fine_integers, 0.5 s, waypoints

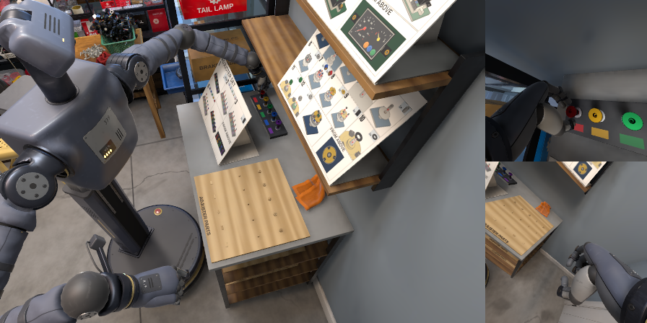R 441 -300 352, 0 0 -100, 76 65 0, 11, tips 17 28 107, 17 66 108, 6 43 74, -10 40 66, -21 39 60. L 382 742 75, -5 -14 -99, -33 -93 14, 30, tips 15 -24 124, 24 -69 125, 6 -69 125, -10 -41 61, -21 -39 57. Base. Camera 661 -401 1082, -19 55 -81, 95 31 -1
44129,-30016,35187,-13165,-28474,-39,1133,1697,2831,10661,1726,6594,10834,641,4334,7387,-957,4012,6574,-2092,3905,5957,38215,74196,7498,29561,-5014,-369,2960,1453,-2441,12438,2377,-6928,12546,572,-6875,12493,-980,-4141,6123,-2131,-3950,5733,0,0,0

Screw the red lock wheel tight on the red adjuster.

44161,-30043,35165,-13162,-28469,-44,1163,1697,2837,10660,1711,6580,10823,639,4340,7308,-962,4004,6573,-2133,3905,5888,38181,74252,6896,28326,9990,678,2986,1468,-2381,12444,2369,-6917,12558,672,-6975,12493,-978,-4129,6531,-2123,-3943,5872,-1,10,-2
